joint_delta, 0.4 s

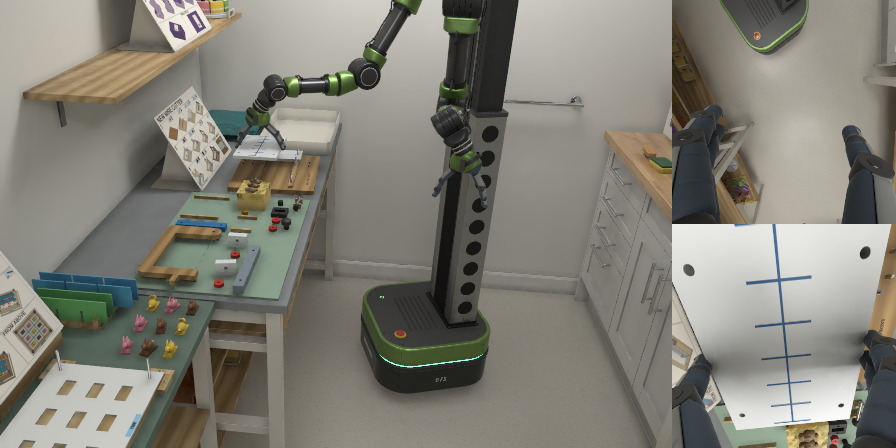R joints -9 24 68 -19 -59 -148, 664 -155 115, -4 2 -100, -95 31 4, 126, tips 0 -85 139, 12 86 139, -12 86 139. L joints 65 -18 125 -38 -97 -113, 137 487 168, 0 -6 -100, -78 62 -4, 126, tips 0 75 145, 12 -74 147, -12 -74 147. Torso joints 816. Base. Camera 886 2073 949, -20 -87 -46, -98 21 3

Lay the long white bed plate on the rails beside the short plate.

R500501499501500499500t500537511i500463511m500464511 L499500500500500501500 B500500500
